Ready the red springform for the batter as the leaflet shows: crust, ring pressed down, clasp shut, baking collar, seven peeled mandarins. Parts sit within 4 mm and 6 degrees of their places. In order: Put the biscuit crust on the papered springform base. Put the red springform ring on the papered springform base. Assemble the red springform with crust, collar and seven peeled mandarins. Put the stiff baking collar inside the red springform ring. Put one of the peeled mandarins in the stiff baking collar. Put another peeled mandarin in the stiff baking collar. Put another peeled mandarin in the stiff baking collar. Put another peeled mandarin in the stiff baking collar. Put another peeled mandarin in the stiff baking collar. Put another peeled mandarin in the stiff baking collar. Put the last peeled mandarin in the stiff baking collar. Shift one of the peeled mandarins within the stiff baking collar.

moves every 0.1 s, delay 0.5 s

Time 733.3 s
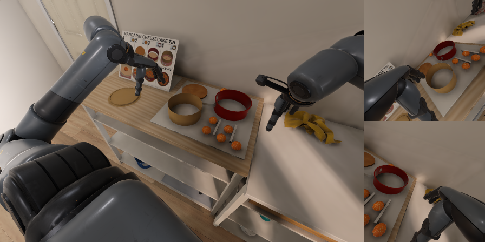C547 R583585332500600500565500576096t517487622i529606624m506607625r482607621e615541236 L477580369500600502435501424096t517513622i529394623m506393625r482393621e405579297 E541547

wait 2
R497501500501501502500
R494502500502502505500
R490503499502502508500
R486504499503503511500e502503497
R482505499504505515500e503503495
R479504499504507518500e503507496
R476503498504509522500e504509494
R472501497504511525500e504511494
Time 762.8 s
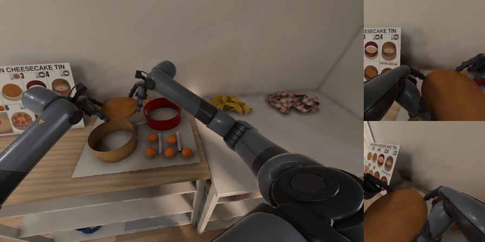C543 R452598385454584473454503589067t517488621i528600625m506544575r487540567e553589323 L422599368544585529560496420067t516512622i528400625m506456575r487460567e398584246 E472543

R499498495
Lt505487503
hold
hold
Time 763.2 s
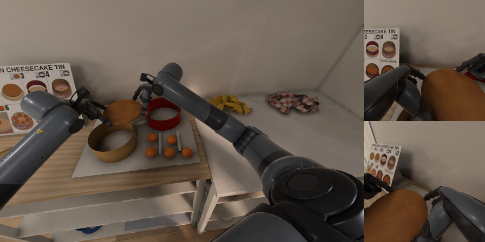C543 R457598379453584474455503589067t517489622i528600625m506544575r487540567e561592320 L427598362544585529558497419067t516511622i528400625m506456575r487460567e396585242 E472543

Lt505488503
Lt505490502
hold
Lt505491502
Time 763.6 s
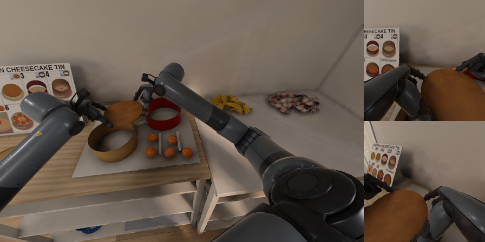C543 R458597378453584473455504589067t517489622i528600625m506544575r487540567e562593319 L428598360545585528558496419067t517511622i528400625m506456575r487460567e395586240 E472543

Lt504492502
Lt504493501
Lt504495501
hold
hold
hold
Rt504505501
Lt503495501
Rt503505501
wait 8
B500500502
B500500505
B500500509
B500500512
B500500514
B500500514
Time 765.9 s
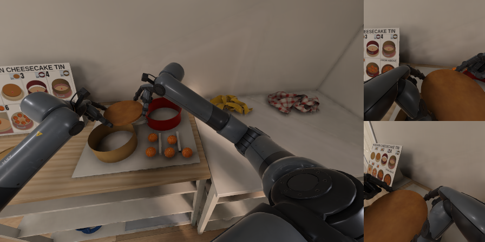C543 R458597378454584473455504589067t517489621i528600625m506544575r487540567e562592319 L428598360545585528558497419067t517512622i528400625m506456575r487460567e395586240 E472543

B500500515
B500500516
Lt503495501 B500500517
B500500517
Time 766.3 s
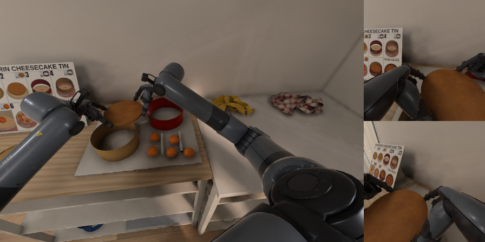C543 R458597378453584473455504589067t517489621i528600625m506544575r487540567e562592319 L428598360545585528558497419067t517512622i528400625m506456575r487460567e395586240 E472543

Rt503505501 B500500516
B500500515
B500500513
B500500512
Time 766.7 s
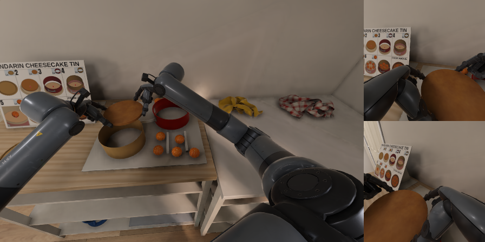C543 R458597378454584473455504589067t517489621i528600625m506544575r487540567e562592319 L428598360545585528558497419067t517512622i528400625m506456575r487460567e395586240 E472543

B500500510
Rt502505501 B500500508
B500500505
hold
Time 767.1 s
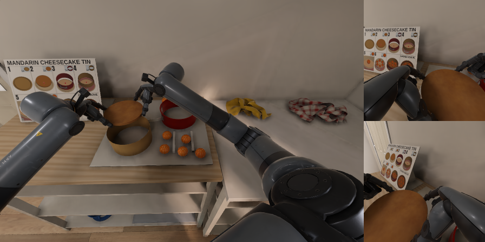C543 R458597378454584473455504589067t517489621i528600625m506544575r487540567e562592319 L428598360545585528558497419067t517512622i528400625m506456575r487460567e396586241 E472543

B500500501
B500500502
B500500505
B500500509
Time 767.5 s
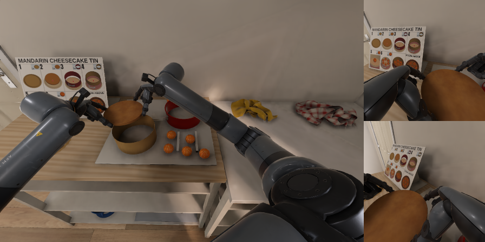C543 R458597378454584473455504589067t517489621i528600625m506544575r487540567e562592319 L428598360545585528558497419067t517512621i528400625m506456575r487460567e396586241 E472543

B500500512
B500500513
B500500514
B500500515
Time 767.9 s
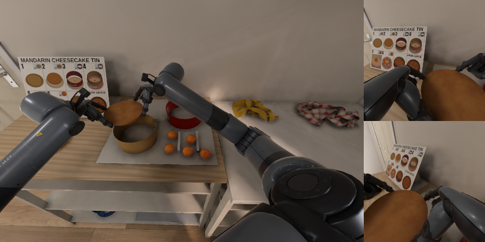C543 R458597378454584473455504589067t517489621i528600625m506544575r487540567e562592319 L428598360545585528558497419067t517512621i528400625m506456575r487460567e395586240 E472543

Rt504505501 B500500516
B500500516
B500500517
B500500516
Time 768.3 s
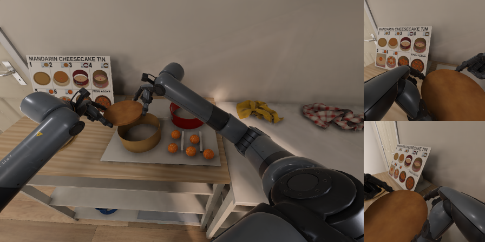C543 R458597378454584473455504589067t517489621i528600625m506544575r487540567e562592319 L428598360545585528558497419067t517512621i528400625m506456575r487460567e396586240 E472543

B500500515
B500500513
B500500512
B501500510
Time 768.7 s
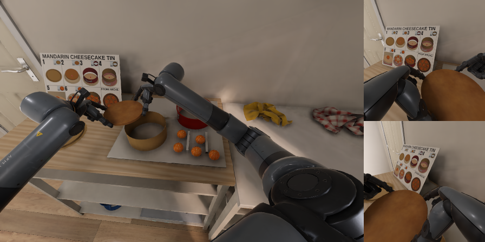C543 R458597378454584473455504589067t517489621i528600625m506544575r487540567e562592319 L428598360545585528558497419067t517512621i528400625m506456575r487460567e395586240 E472543

B501500507
B500500504
B499500502
B500500502
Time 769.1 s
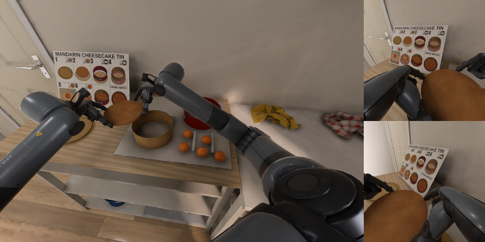C543 R458597378454584473455504589066t517489621i528600625m506544575r487540567e562592319 L428598360545585528558497419067t517512621i528400625m506456575r487460567e395586240 E472543

B500500503
B500500506
B500500509
B500500511
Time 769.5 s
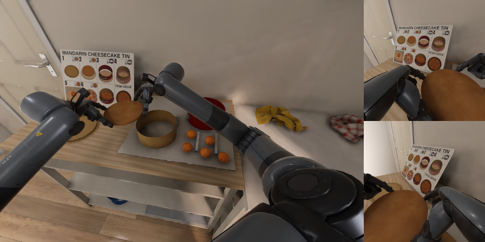C543 R458598378454584473455504589066t517489621i528600625m506544575r487540567e562592319 L428598360545585528558497419067t517512621i528400625m506456575r487460567e396586240 E472543

B500500513
B500500514
B500500515
B500500516
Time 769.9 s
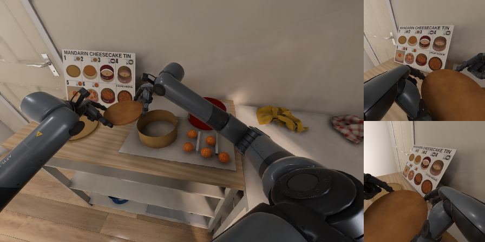C543 R458597378453584473455504589066t517489621i528600625m506544575r487540567e562592319 L428598360545585528558497419067t517512621i528400625m506456575r487460567e395586240 E472543

B500500517
B500500517
B500500516
B500500514
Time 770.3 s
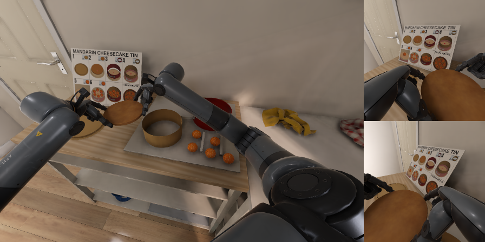C543 R458597378453584473455504589066t517489621i528600625m506544575r487540567e562592320 L428598360545585528558497419067t517512621i528400625m506456575r487460567e395586240 E472543

B500500513
B500500511
B500500510
B500500507
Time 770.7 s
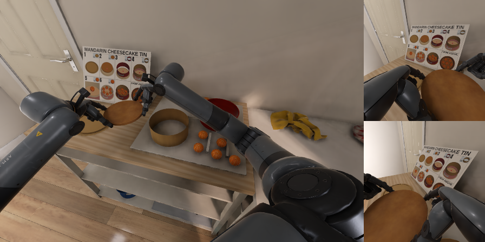C543 R458597378454584473455504589066t517489621i528600625m506544575r487540567e562592319 L428598360545585528558497419067t517512621i528400625m506456575r487460567e395586240 E472543

B500500505
hold
B500500501
B500500503
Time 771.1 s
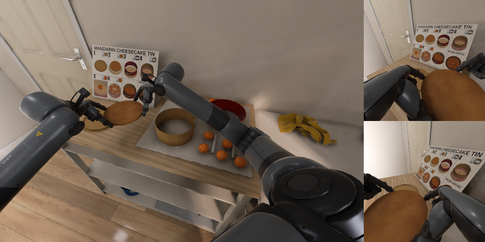C543 R458597378454584473455504589066t517489621i528600625m506544575r487540567e562592319 L428598360545585528558497419067t517512621i528400625m506456575r487460567e395586240 E472543

B500500506
Lt502495501 B500500509
B500500511
B500500513
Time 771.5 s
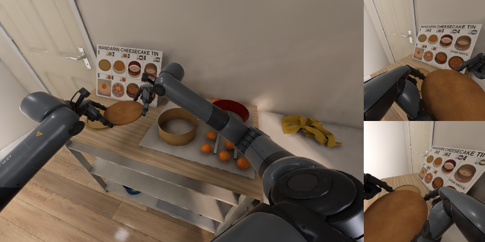C543 R458597378454584473455504589066t517489621i528600625m506544575r487540567e562592319 L428598360545585528558497419067t517512621i528400625m506456575r487460567e395586240 E472543

B500500515
B500500516
B500500516
B500500516
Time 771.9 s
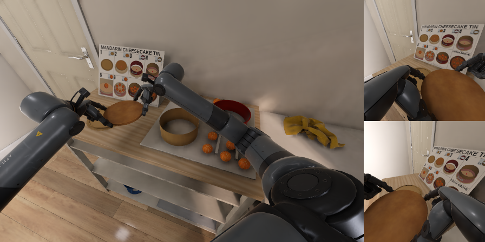C543 R458597378453584473455504589066t517489621i528600625m506544575r487540567e562592319 L428598360545585528558497419067t517512621i528400625m506456575r487460567e395586240 E472543

Lt504495501 B500500516
B500500516
B500500515
B500500513
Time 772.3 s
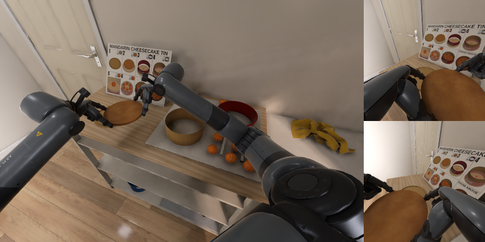C543 R458597378453584473455504589066t517489621i528600625m506544575r487540567e562593319 L428598360545585528558497419067t516511621i528400625m506456575r487460567e395586240 E472543

B500500511
B500500509
Lt504495502 B500500507
B500500504
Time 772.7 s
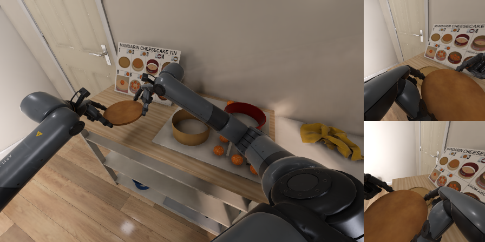C543 R458597378453584473455504589066t517489621i528600625m506544575r487540567e562593320 L428598360545585528558497419067t516511621i528400625m506456575r487460567e395586240 E472543

hold
Lt504493502 B500500501
B500500503
Lt504493501 B500500507
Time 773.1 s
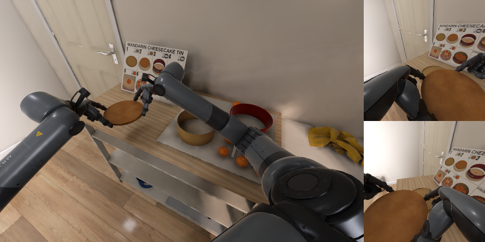C543 R458597378454584473455504589066t517489621i528600625m506544575r487540567e562593319 L428598360545585528558497419067t517511621i528400625m506456575r487460567e395586240 E472543

B500500510
B500500512
Lt504495501 B500500513
Lt504495502 B500500515
